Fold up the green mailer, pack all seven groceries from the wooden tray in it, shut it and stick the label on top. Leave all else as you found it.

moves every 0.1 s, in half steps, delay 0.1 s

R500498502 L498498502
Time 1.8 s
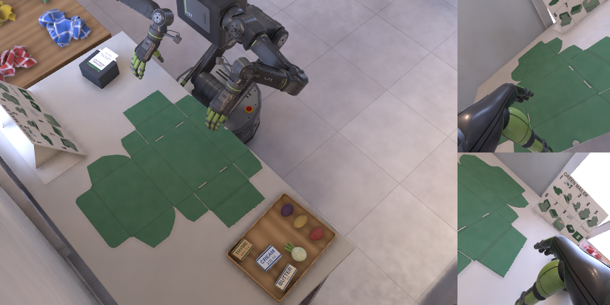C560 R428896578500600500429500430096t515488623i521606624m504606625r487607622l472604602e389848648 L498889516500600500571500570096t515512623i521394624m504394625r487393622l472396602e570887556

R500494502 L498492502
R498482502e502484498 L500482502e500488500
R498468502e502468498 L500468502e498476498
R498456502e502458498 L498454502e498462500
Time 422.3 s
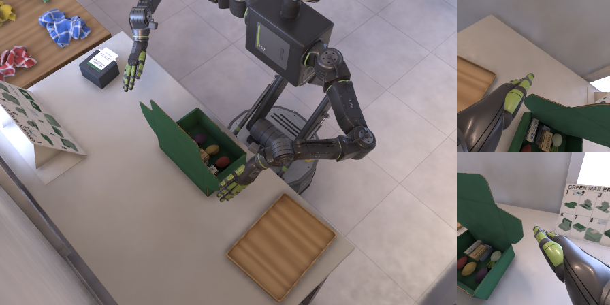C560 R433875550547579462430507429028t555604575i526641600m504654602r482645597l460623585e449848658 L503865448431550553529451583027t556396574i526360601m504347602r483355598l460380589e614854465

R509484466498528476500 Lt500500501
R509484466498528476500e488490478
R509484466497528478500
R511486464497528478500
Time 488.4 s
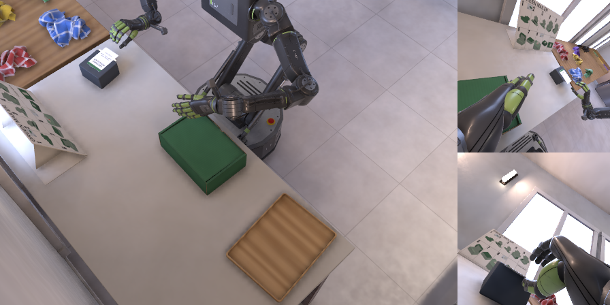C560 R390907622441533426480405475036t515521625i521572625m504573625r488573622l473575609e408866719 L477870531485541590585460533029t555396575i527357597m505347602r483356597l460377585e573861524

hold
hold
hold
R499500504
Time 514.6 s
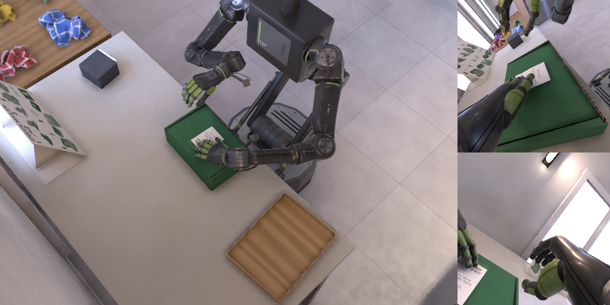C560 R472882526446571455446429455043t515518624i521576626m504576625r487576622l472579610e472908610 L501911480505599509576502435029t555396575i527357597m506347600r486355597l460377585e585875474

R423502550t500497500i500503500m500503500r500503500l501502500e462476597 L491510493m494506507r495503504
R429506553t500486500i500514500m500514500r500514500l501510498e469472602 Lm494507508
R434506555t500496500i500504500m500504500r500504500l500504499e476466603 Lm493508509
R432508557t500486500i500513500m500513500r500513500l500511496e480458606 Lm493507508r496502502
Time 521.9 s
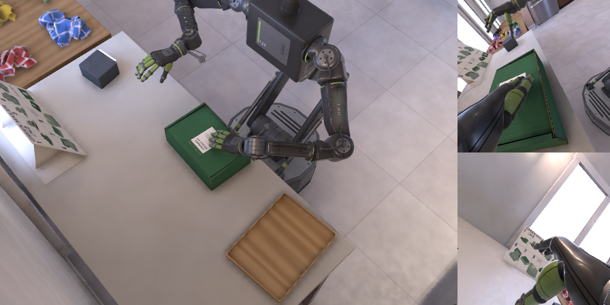C560 R433885555446571454446429454096t515488623i521605625m504607625r487607622l472605602e461884663 L514911492505599510578502437029t555396575i527357597m507347602r483355597l460377585e602875474

L518512511m502511510
L516512510r501502502
Lm501511511
Lm501511511
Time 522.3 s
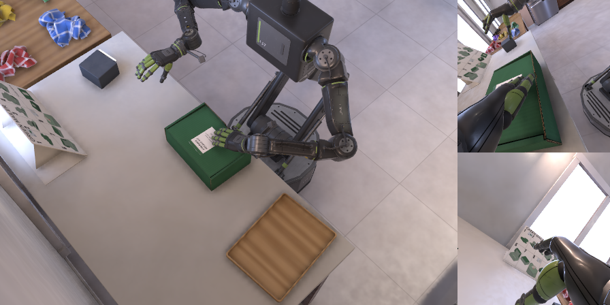C560 R433885555446571454446429454096t515488623i521605625m504607625r487607622l472605602e461884663 L517911493505599510578502437029t555396575i527357597m506347602r483355598l460377585e605875474

Lr500501502
R502498500 Lm501510510r500502503
L509510503r500502502
Lr500501501
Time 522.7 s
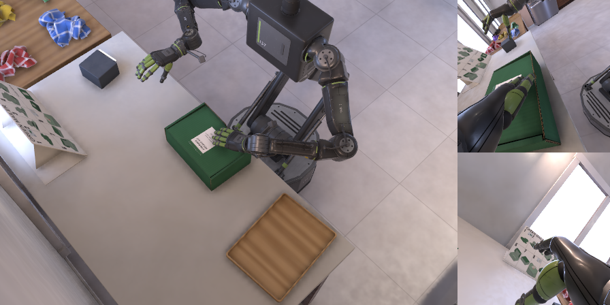C560 R433885555446571454446429454096t515488623i521605625m504607625r487607622l472605602e461884663 L517911494505599510578502437029t555396575i527357597m505347602r482355597l460377585e605875474

hold
Lr500502502
Lm501510511
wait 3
Lm502512511
hold
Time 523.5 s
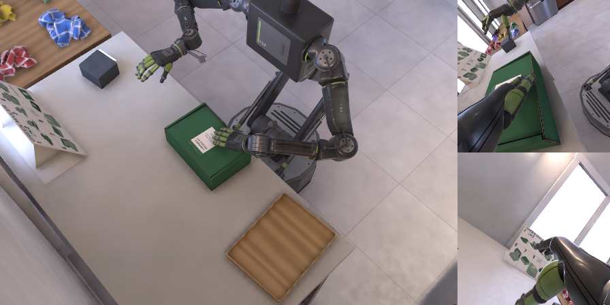C560 R433885555446571454446429454096t515488623i521605625m504607625r487607622l472605602e461884663 L517911494505599510578502437029t555396575i527357597m504346602r482355597l460377585e605875474

hold
Lm502510510
hold
hold
Lm502510510
Lr501501502
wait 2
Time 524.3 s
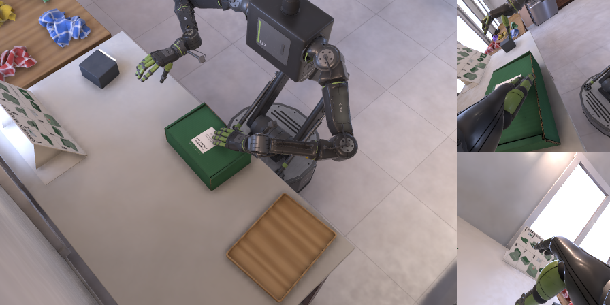C560 R433885555446571454446429454096t515488623i521605625m504607625r487607622l472605602e461884663 L517911494505599510578502437029t555396575i527357597m504347602r482355597l460377585e605875474

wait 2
Lr500502503
hold
Lr500503503
Lr500505505
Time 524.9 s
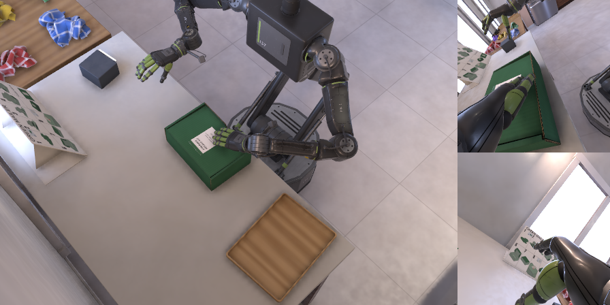C560 R433885555446571454446429454096t515488623i521605625m504607625r487607622l472605602e461884663 L517911494505599510578502437029t555396575i527357597m504347602r483356599l460377585e605875474

Lm501510509r500501500
Lr500500499
Lr500499498
Lr500499498
Lm501508508r499499498
Lr499499497
Lr500499497
Lm502509509r500500497
Lr500500497
Lr500500497
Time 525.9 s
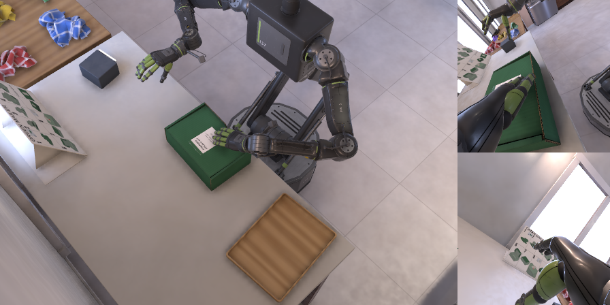C560 R433885555446571454446429454096t515488623i521605625m504607625r487607622l472605602e461884663 L517911494505599509577502437029t555396575i527357597m504347602r482355598l460377585e605875474

Lr500500498
Lr500501502
Lr500501502
Lr500500502
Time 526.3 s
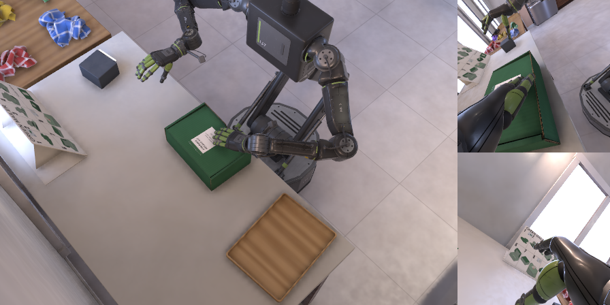C560 R433885555446571454446429454096t515488623i521605625m504607625r487607622l472605602e461884663 L517911494505599510577502437029t555396575i527357597m504346601r482355596l460377585e605875474

Lm501510511r500501502
Lr500502503
Lr500501502
Lm501510510
Lm501509509
Lr500500501
hold
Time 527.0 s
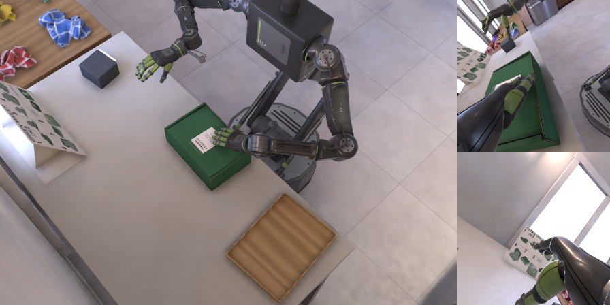C560 R433885555446571454446429454096t515488623i521605625m504607625r487607622l472605602e461884663 L517911494505599510577502437029t555396575i527357597m504347602r482355597l460377585e605875474

Lm501510510
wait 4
Lr500501500
hold
Lr500500499
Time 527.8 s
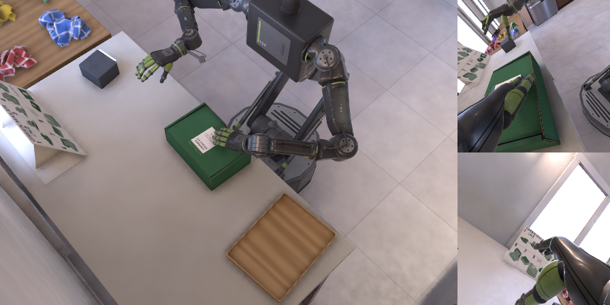C560 R433885555446571454446429454096t515488623i521605625m504607625r487607622l472605602e461884663 L517911494505599510577502437029t555396575i527357597m504347602r482355597l460377585e605875474

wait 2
L505516503
L504518501m501509509r499499498
L502520502r499499497
L500520502r499499497
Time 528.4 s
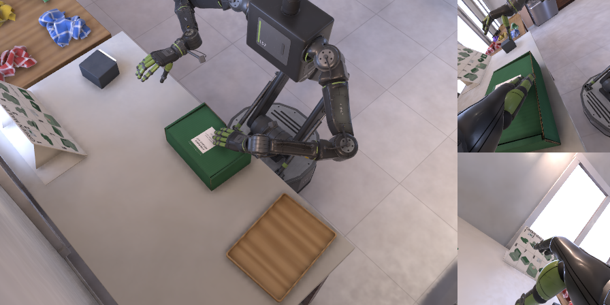C560 R433885555446571454446429454096t515488623i521605625m504607625r487607622l472605602e461884663 L517912494504599510577503437029t555396575i527357597m505347602r483355598l460377585e605876474

L494518499r498499496
L487516496r498498495
L483516493r497498495
L478516491m497509509r499500498
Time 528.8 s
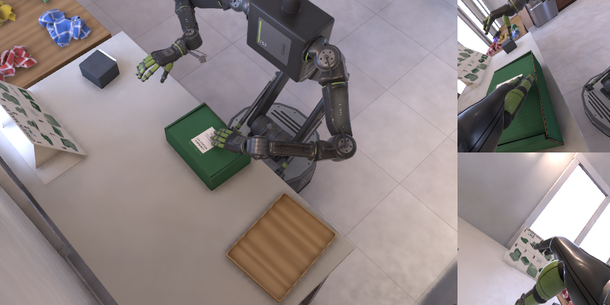C560 R433885555446571454446429454096t515488623i521605625m504607625r487607622l472605602e461884663 L515912492504599510577504436029t555396575i527357597m511347602r482354594l460377585e604876474

L478514491r501502503
L480512489m491510510r501502504
L481512485m489510510r501501503
L481512483m488510510
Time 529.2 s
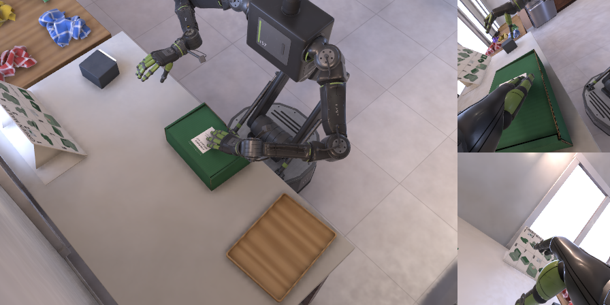C560 R433885555446571454446429454096t515488623i521605625m504607625r487607622l472605602e461884663 L511912491504599511576504435029t555396575i527357597m515347601r483353594l460377585e599877474

L481510483m487510511
L481510481m486510511r499502503
L482512478m486511511
L483512480m487511511r498502504
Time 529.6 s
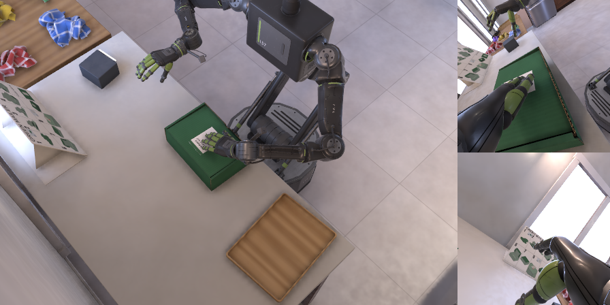C560 R433885555446571454446429454096t515488623i521605625m504607625r487607622l472605602e461884663 L507912488505599510576503435029t555396575i527357597m510346601r483353595l460377585e594877474

L484512478r498504505
L482512478m486512512
L482514478m486512512r497503503
L482516478m487512511r497503503
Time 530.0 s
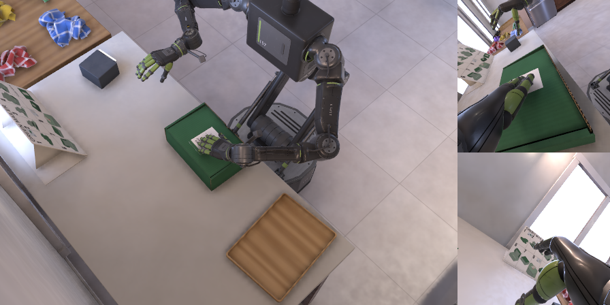C560 R433885555446571454446429454096t515488623i521605625m504607625r487607622l472605602e461884663 L503911485504599510575503434030t555396575i527357597m506346601r484354596l460377585e589876474

L482516478m488513512r497503504
L485514480m490512511r497504505
L485516482m491513512
L485516484
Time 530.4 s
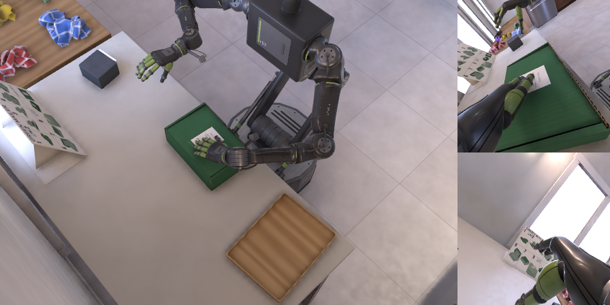C560 R433885555446571454446429454096t515488623i521605625m504607625r487607622l472605602e461884663 L499911481504599510575504434030t555396575i527357597m502346601r482355597l460377585e585876474

L490516485m493513512
L495516491
Lm494513511
Lm494512511
